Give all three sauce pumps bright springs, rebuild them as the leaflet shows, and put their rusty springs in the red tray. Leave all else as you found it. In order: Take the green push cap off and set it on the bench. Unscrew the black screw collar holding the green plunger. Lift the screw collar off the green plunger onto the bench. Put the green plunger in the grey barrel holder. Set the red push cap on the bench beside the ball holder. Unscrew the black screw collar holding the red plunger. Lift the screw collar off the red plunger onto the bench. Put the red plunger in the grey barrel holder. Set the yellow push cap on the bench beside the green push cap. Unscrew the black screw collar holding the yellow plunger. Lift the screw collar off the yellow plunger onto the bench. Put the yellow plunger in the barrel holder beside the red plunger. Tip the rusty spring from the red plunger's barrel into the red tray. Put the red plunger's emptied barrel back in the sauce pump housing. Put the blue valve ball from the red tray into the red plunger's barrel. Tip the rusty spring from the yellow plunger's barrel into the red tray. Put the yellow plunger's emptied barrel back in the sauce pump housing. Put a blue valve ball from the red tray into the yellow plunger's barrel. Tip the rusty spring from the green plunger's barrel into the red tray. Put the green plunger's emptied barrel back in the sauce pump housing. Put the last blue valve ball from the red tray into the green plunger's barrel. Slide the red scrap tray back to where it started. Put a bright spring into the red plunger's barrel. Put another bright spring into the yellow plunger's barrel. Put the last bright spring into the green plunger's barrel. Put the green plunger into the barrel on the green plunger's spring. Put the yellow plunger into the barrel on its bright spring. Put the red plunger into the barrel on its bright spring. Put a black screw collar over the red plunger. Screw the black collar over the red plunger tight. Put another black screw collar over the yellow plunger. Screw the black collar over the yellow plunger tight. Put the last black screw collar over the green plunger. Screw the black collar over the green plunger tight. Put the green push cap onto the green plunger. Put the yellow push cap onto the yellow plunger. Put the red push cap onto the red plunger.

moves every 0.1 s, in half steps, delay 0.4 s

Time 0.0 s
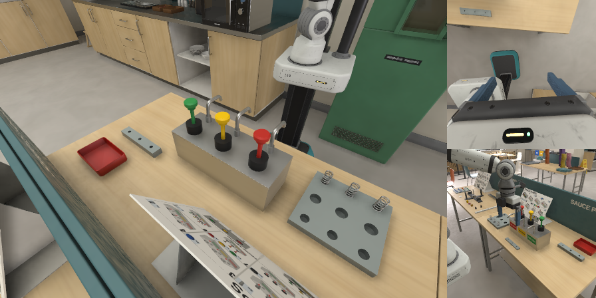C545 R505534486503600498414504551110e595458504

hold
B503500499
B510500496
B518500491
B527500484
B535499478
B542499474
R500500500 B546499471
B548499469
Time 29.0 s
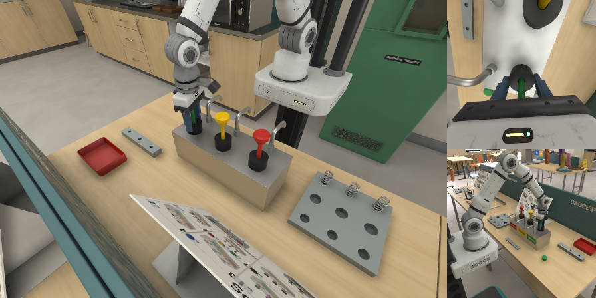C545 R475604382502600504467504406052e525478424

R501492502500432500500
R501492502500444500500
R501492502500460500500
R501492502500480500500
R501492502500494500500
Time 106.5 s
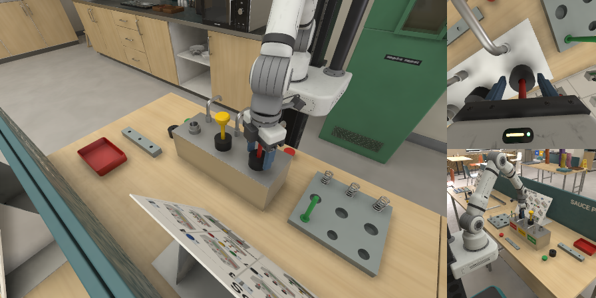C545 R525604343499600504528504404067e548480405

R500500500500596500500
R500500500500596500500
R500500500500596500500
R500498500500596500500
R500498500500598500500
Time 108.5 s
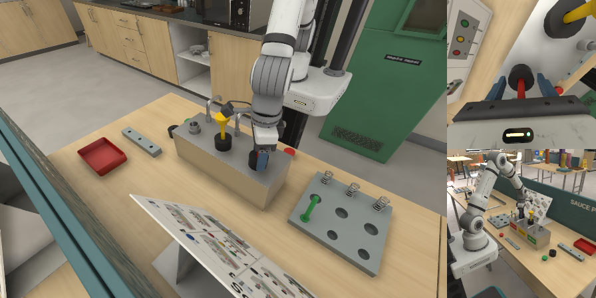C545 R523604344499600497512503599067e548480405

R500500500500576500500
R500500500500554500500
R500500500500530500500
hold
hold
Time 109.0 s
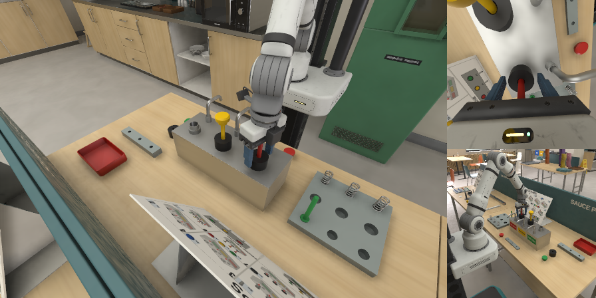C545 R524604344496600499589504545067e548480405

R500500500498500501460
R500500500498500501460
R501498502500500500460
R500498500500500500460
R503498501500500500490
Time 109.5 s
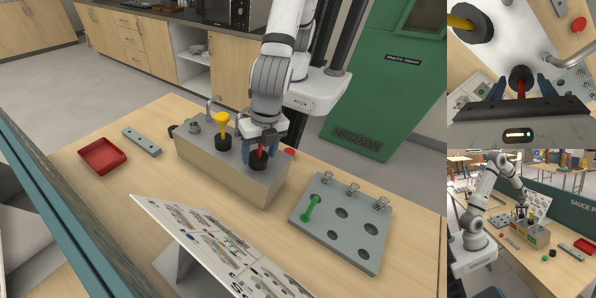C545 R524604344496600500596504528067e548480405

R503498501502500499490
R503498501500500500490
hold
R503496501500496500500
R503494501500478500500
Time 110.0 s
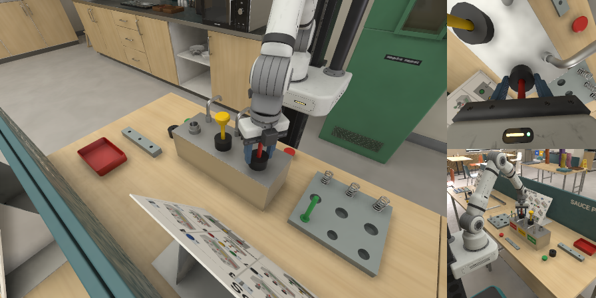C545 R524604344496600499596504528053e548480405

R503494501499458498500
R503494501500432500500
R503496501500412500500
R504496500502404499500
R504496500502402499500
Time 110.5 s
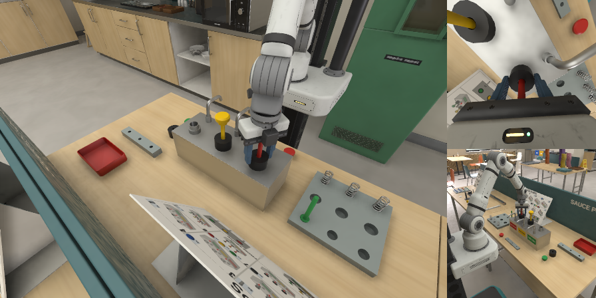C545 R524604344496600499592504538053e548479406

R504496500500402500500
R504496503502402499500
R504496503502400499500
R504496503502400499500
R504496503502402499500
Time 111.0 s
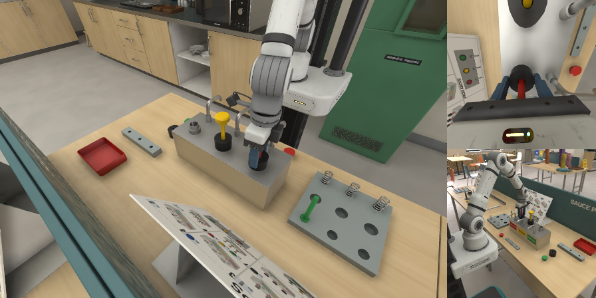C545 R523604344498600496535504593052e548479406

R502496504502402499500
R502496504502402499500
R502496504502402499500
R502496504503402501500
R502496504501402502500
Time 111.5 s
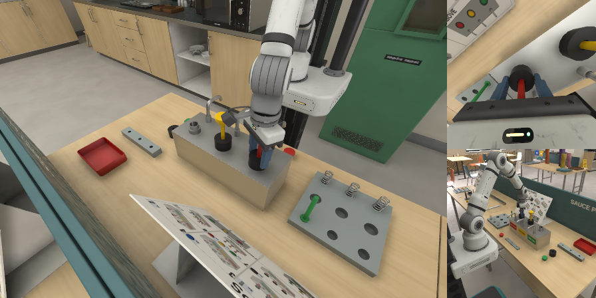C545 R523604343502600496448504585052e548479406

R502498504501400502500
R502498504501400502500
R502498504501402502500
R500498504501402502500
R500498504501402502500
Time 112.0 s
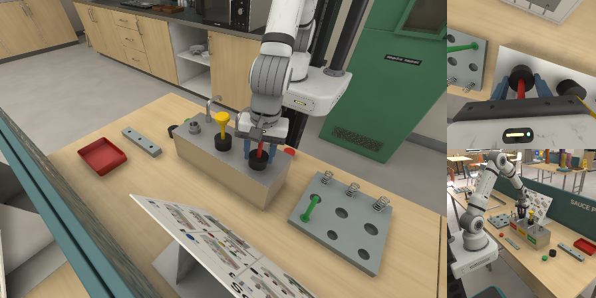C545 R523604343504600499401504511052e548480405

R500498504501402502500
R500498504500400500500
R500498504500400500500
R500498504498402501500
R500498504498402501500
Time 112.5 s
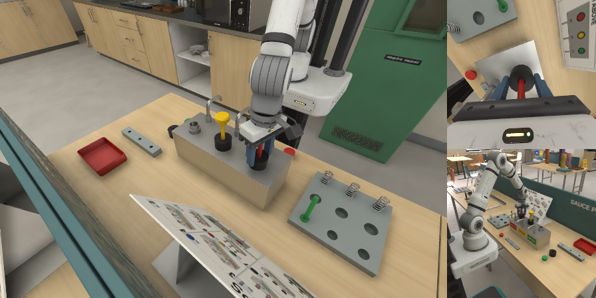C545 R524603342504600502424504435052e548480405

R500498504498402501500
R500498504500404500500
R499498503500422500500
R499498503500444500500
R499498503500468500500
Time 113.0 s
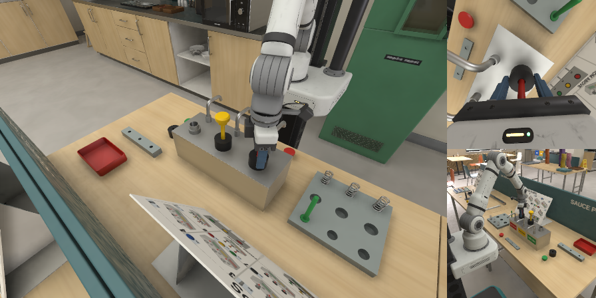C545 R525603343500600504505504400052e548479405

hold
hold
R501498502500500500514
hold
hold
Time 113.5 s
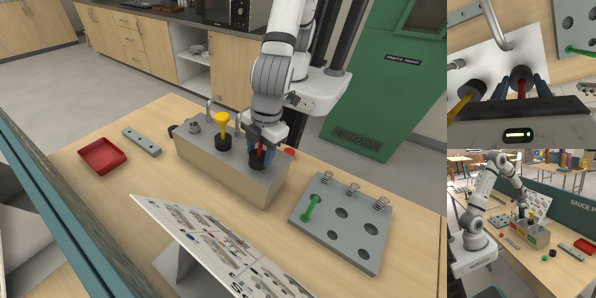C545 R525603343498600504562504421052e548479406

hold
hold
hold
R500500500500502500500
R500500500500520500500
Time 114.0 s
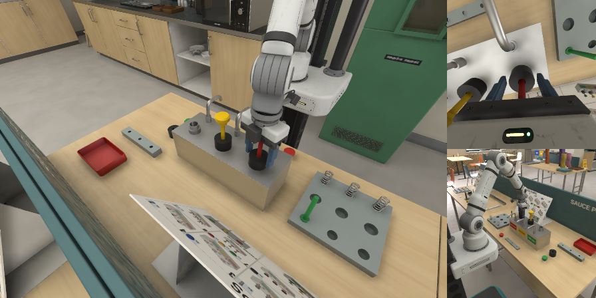C545 R525603344498600504562504422066e548479406

R500500500500542500500
R500500500500568500500
R500500500500586500500
R500500500500594500500
R500500500500596500500
R500500500500598500500
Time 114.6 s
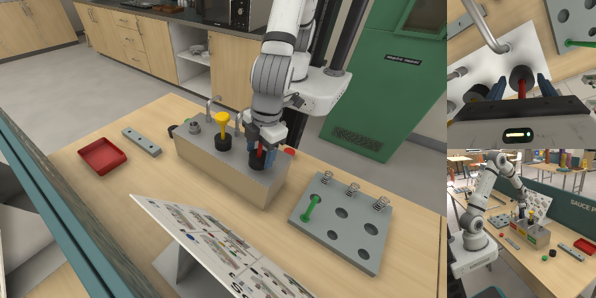C545 R525603344498600504544504410066e548479406

R500500500500598500500
R500500500500596500500
R501500502500596500500
R501500502500598500500
R500500500500598500500
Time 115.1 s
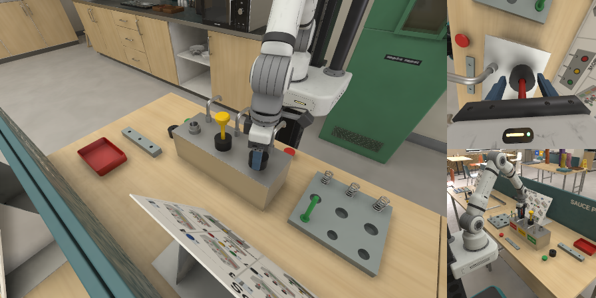C545 R524603343502600503449504414066e548479406

R500500500500596500500
R500500500500596500500
R500498500500596500500
R500498500500596500500
R498498501500598500500
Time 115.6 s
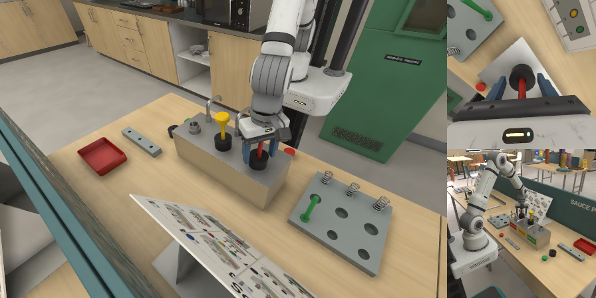C545 R524604343504600500402504478066e548479406

R500498500500598500500
R500498500500596500500
R500500500500596500500
R500500500500596500500
R500500500500596500500
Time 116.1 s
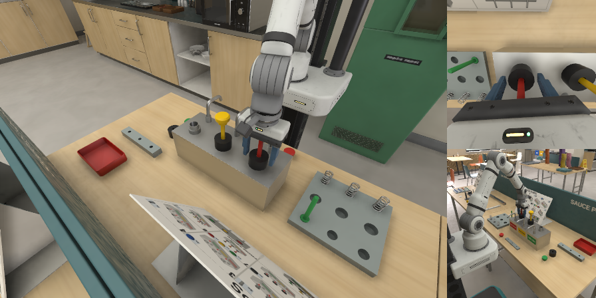C545 R523603344502600497429504571066e548479406

R500500500500598500500
R500500500500598500500
R500498500500596500500
R500498500500596500500
R500500500500596500500
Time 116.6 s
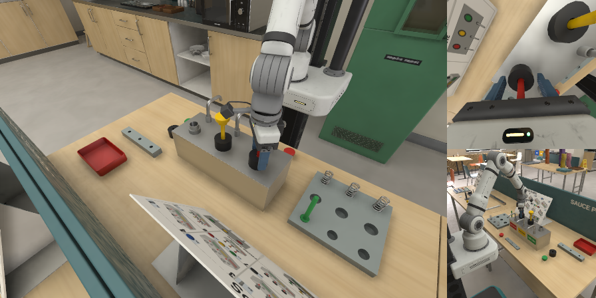C545 R523603344499600496512504599066e548479406

R499500503500594500500
R501500502498578501500
R500500500498556501500
R500500500500528500500
hold
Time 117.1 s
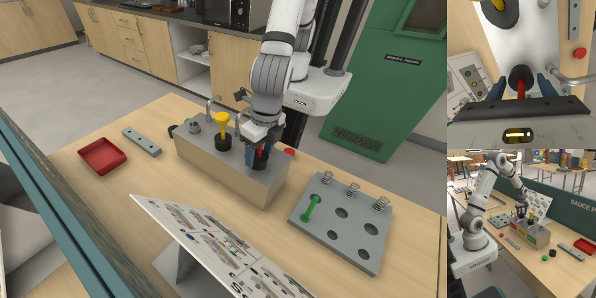C545 R524603344497600499585503552066e548479406

hold
R500498500500500500460
R500500500500500500460
R500500500500500500460
R500500500500500500460
R500498500500500500460
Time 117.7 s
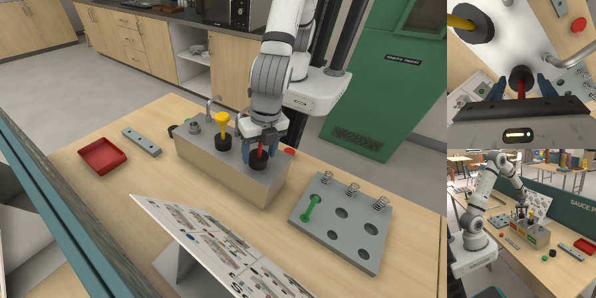C545 R524603344496600499596504528066e548479406

R502498499500500500490
R502498499500500500490
R503498501500500500490
R503496501500496500500
R502496499500480500500
R502496499500458500500
R502496499500432500500
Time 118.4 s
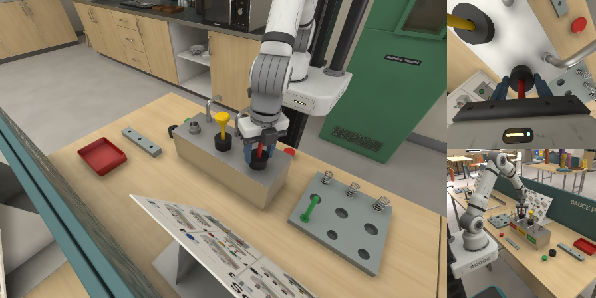C545 R524603344496600499596504528053e548479406

R502496499500412500500
R502496499500404500500
R503496501500402500500
R503496501500402500500
R503498501500402500500
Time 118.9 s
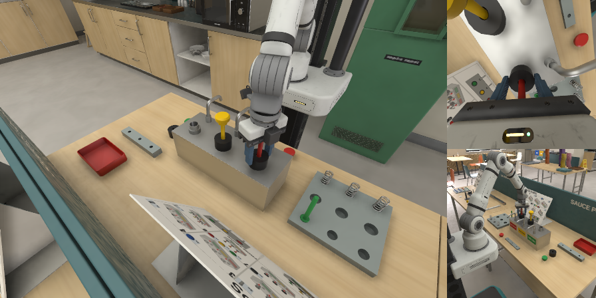C545 R524603344497600498578504562053e548479406

R503498501500402500500
R504498503500402500500
R504498503500402500500
R502498504500400500500
R502498504500400500500
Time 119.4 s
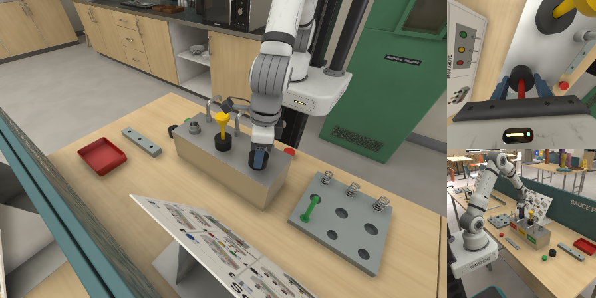C545 R523603344499600496509504600053e548479406

R503498505500402500500
R503498505500402500500
R503498505500402500500
R501498506502402499500
R501498506502402499500
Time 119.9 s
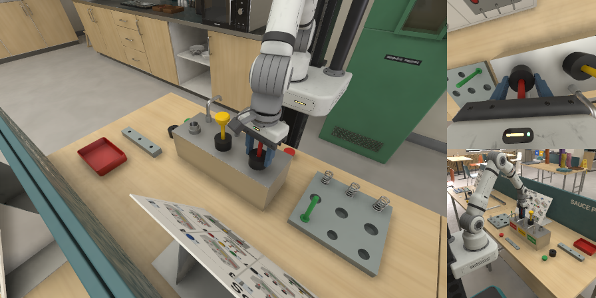C545 R523603343502600497426504568053e548479406

R501498506502402499500
R500498504502402499500
R500498504501402502500
R498498505501400502500
R497498504501400502500
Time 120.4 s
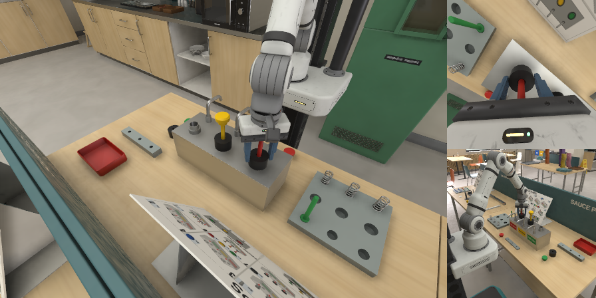C545 R524603342504600500403504475053e548479406

R499498503501402502500
R497498504501402502500
R497498504501402502500
R497498504500402500500
R497498504500406500500
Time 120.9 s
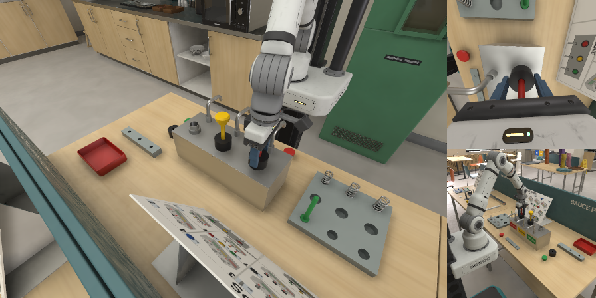C545 R524603343502600503461504408053e548479406

R498498501501422502500
R498498501500442500500
R498500501500468500500
hold
hold
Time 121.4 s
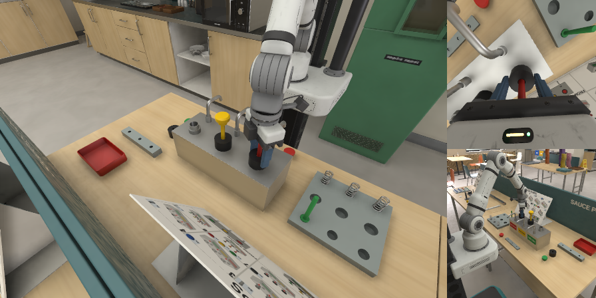C545 R525603343499600504546504411053e548479406

R498500501500500500514
R498500501500500500513
hold
hold
hold
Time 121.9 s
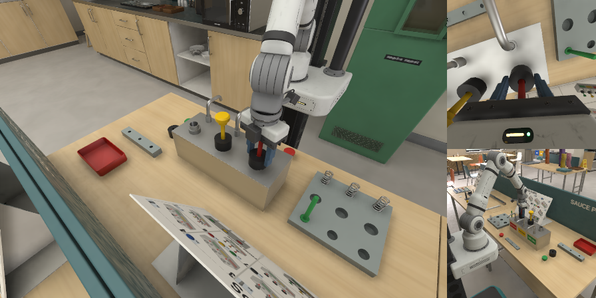C545 R525603344498600503563504422053e548479406

hold
R500498500500504500500
R500498500500520500500
R500498500500542500500
R500500500500568500500
R500500500501586502500
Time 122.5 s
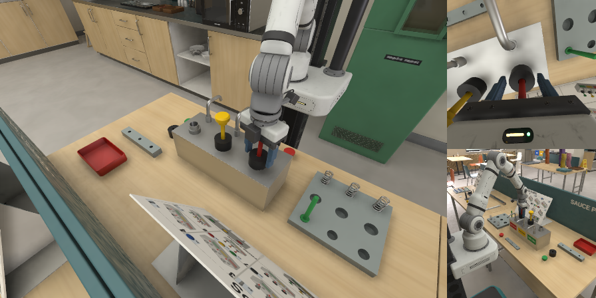C545 R524603344498600503563504422066e548479406

R501500502501594502500
R503500501500596500500
R500500500500598500500
R500500500500598500500
R500500500500596500500
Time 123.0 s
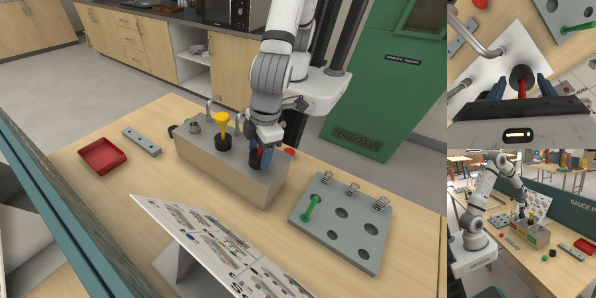C545 R524603343500600504511504401066e548479406

R500500500500596500500
R500500500500596500500
R500498500500598500500
R500498500500598500500
R500500500500596500500
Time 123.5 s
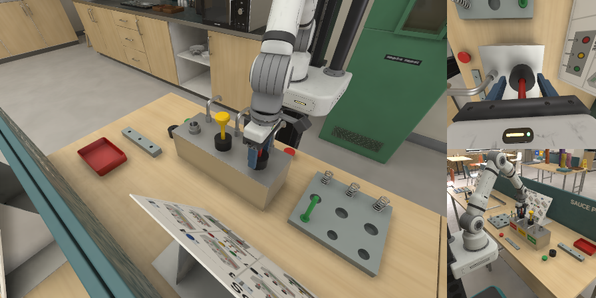C545 R524603343503600503428504431066e548479406

R500500500500596500500
R500500500500596500500
R500498500500596500500
R501500502500598500500
R501500502500598500500
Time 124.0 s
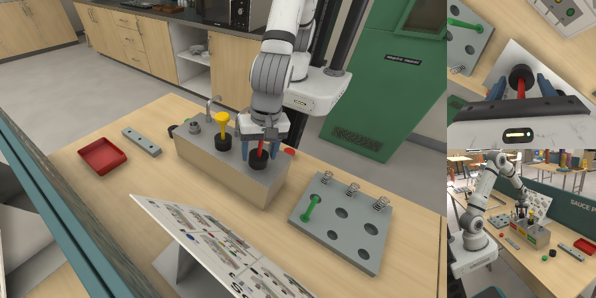C545 R523603343504600499401504514066e548479406

R500500500500596500500
R500498500500596500500
R500500500500596500500
R500500500500596500500
R500500500500598500500
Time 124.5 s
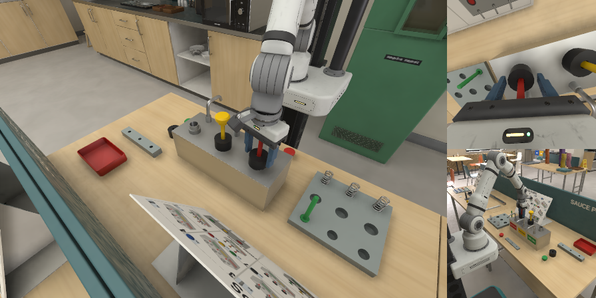C545 R523603344502600497443504582066e548479406

R500498500500598500500
R501498502500596500500
R501500502500596500500
R500502500500594500500
R500500500500576500500
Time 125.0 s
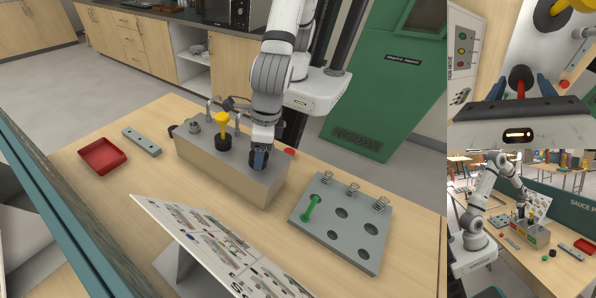C545 R524603344498600497539503592066e548479406

R500500500498556501500
R501500502498530501500
hold
hold
R500500500500500500460
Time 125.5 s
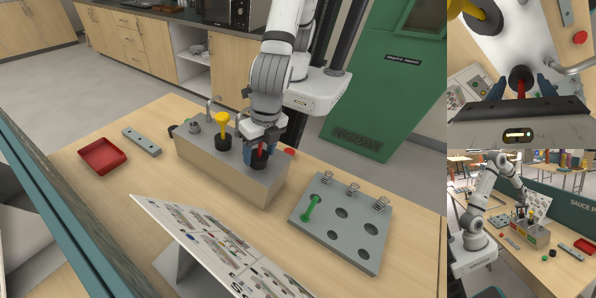C545 R524603344497600499591503541066e548479406

R500498500500500500460
R500498500500500500460
R500500500500500500460
R500500500500500500460
R503500501502500499490
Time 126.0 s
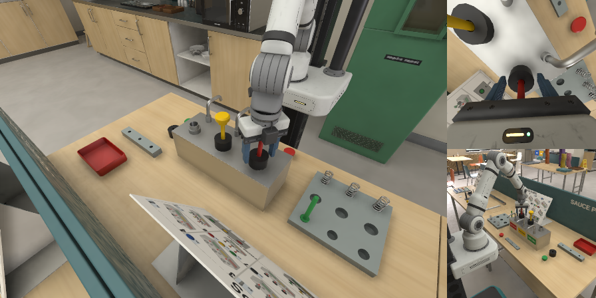C545 R524603344496600499596504528064e548479406

R502500499502500499490
R502494499500500500490
R502488499500496500500
R502488499500478500500
R502488499500456500500
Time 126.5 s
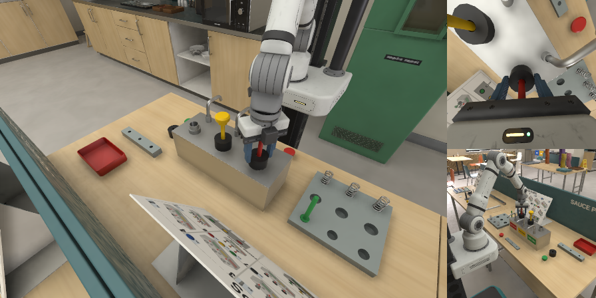C545 R524603344496600499596504528053e548479406

R502488499500432500500
R502488499500412500500
R502488499500402500500
R503488501499398498500
R503488501499398498500
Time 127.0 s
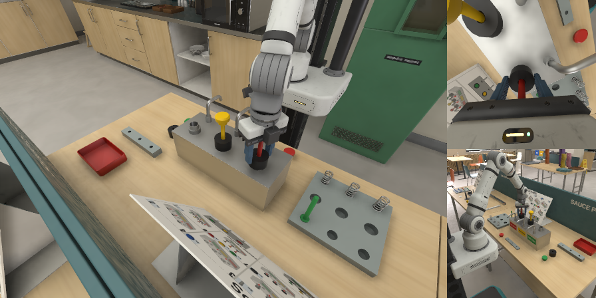C545 R524603344496600498583504555053e548479406

R503488501500400500500
R504488503500400500500
R504488503500400500500
R504488503500398500500
R504488503500398500500
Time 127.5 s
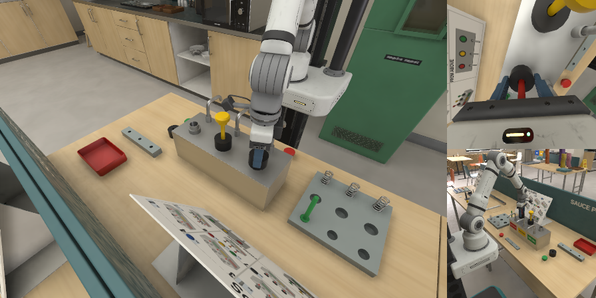C545 R523603344499600496506504600053e548479406

R504488504500400500500
R504488504500400500500
R503488505500400500500
R503488505502400499500
R503488505502398499500
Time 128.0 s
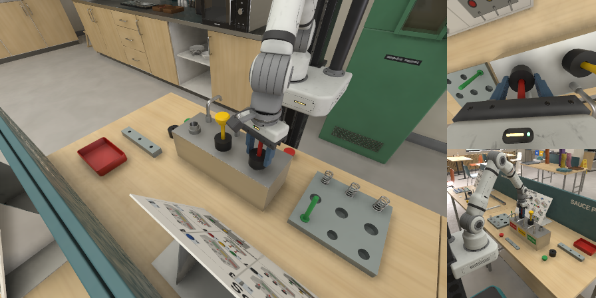C545 R523603343502600497430504571053e548479406

R503488505500398500500
R501490506500400500500
R500490504500400500500
R500490504500400500500
R500490504500400500500
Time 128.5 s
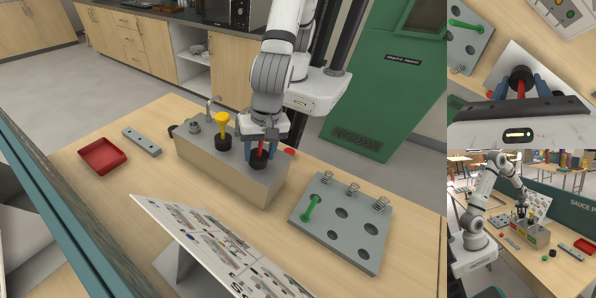C545 R524602342504600500403504477053e549479406

R500490504500400500500
R499490503500398500500
R499490503500398500500
R499490503500404500500
R499490503500422500500
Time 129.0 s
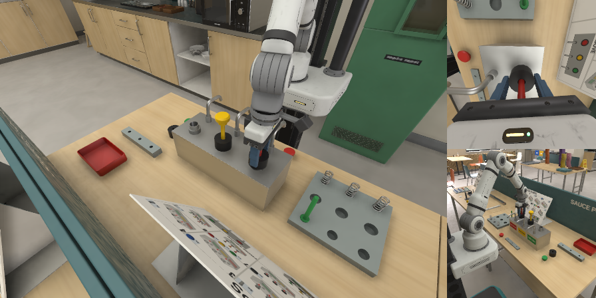C545 R525602343502600503460504408053e549479406

R499498503500444500500
R500500500500470500500
R500500500500490500500
hold
hold
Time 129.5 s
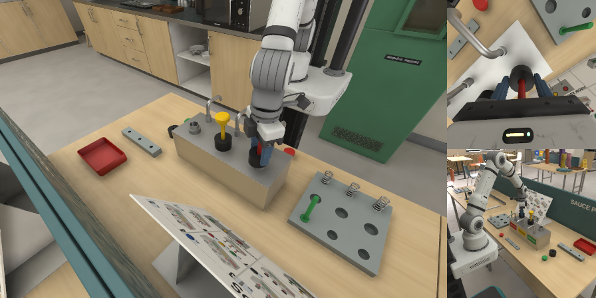C545 R525601343499600504536504407053e549478407

R501488502500502500500
R501476502500504500500
R501472502500506500500
R500472500500508500500
R499472498500508500500
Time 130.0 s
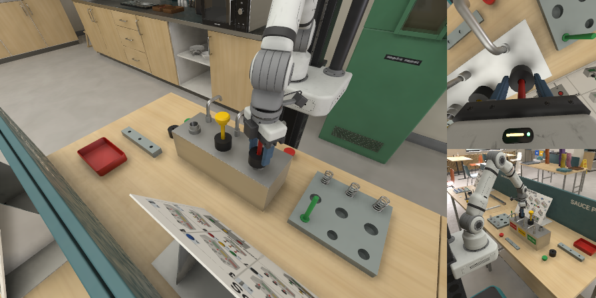C545 R525600343499600504540504408053e549478407

R499468498500508500500
R501460502500514500500
R502448504500520500500
R501438502500524500500
R500436500500526500500
